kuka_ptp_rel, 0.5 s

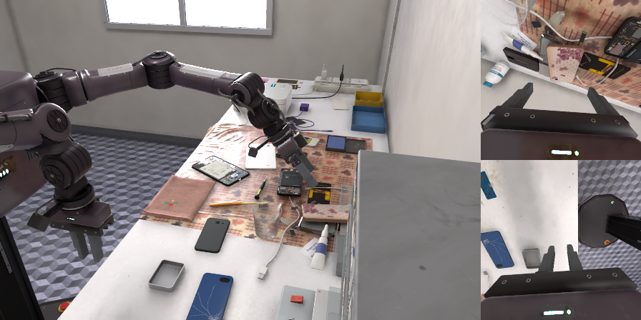R joints 128 33 -113 126 -70 24 91, 371 -99 125, 0 0 -100, -100 -1 0, 24. L joints 98 42 -102 62 -48 -3 125, 767 318 127, 65 -6 -76, -15 97 -21, 110. Torso joints 589. Camera 831 -590 670, -24 84 -49, 96 27 -1

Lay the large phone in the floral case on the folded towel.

R: PTP_REL {A1 0.48, A2 0.08, A3 0.39, A4 0.00, A5 -0.32, A6 0.67, A7 0.00}
L: PTP_REL {A1 0.48, A2 0.10, A3 -0.08, A4 0.21, A5 -0.35, A6 0.10, A7 0.14}
SET_torso({t1 -29.3})
